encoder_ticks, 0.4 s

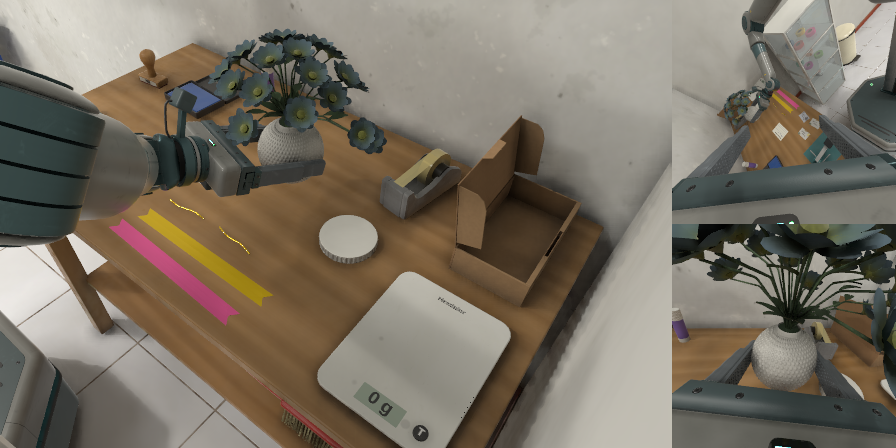R joints 66 61 -113 104 -23 -65 -56, 687 -478 93, 91 -28 -31, -29 -96 0, 97. L joints 56 28 -32 108 102 -90 116, 539 26 375, -17 -79 -59, -77 48 -43, 128. Torso joints 608. Camera 213 -903 583, 56 41 -72, 61 -79 2
2795,2741,767,3232,1784,1307,1414,97,2684,2362,1680,3278,3207,1025,3364,128,608

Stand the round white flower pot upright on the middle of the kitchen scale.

2794,2802,764,3223,1836,1261,1444,80,2682,2362,1680,3278,3207,1026,3362,128,609
